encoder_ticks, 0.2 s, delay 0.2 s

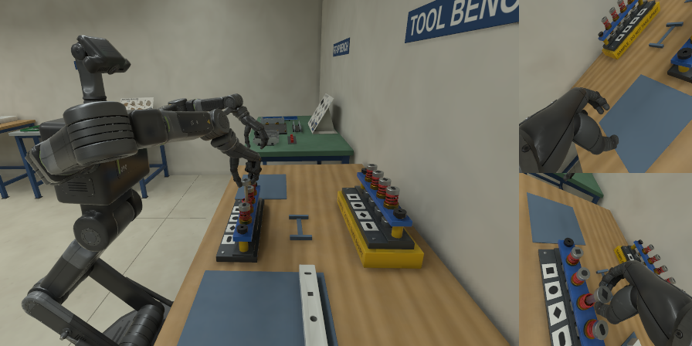R joints 116 36 -107 110 86 -48 35, 469 -39 1029, 1 0 -100, 72 70 1, 26, tips 16 26 124, 24 67 125, 7 66 125, -10 43 56, -22 41 51. L joints 130 84 -120 105 93 -59 4, 456 418 1021, 0 0 -100, -96 29 0, 50, tips 15 -14 124, 24 -80 125, 6 -80 125, -10 -40 66, -21 -39 60. Torso joints 281. Base. Camera 591 -853 1359, -9 93 -35, 100 8 -4
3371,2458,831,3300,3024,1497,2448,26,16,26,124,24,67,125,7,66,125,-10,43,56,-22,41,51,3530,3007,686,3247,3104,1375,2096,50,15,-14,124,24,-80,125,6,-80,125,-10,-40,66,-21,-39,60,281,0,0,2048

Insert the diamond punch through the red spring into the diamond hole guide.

3357,2455,825,3302,3003,1506,2459,11,19,53,114,22,52,121,6,53,120,-10,44,56,-21,41,51,3530,3007,686,3247,3104,1375,2096,50,15,-14,124,24,-80,125,6,-80,125,-10,-40,66,-22,-39,60,281,0,0,2048
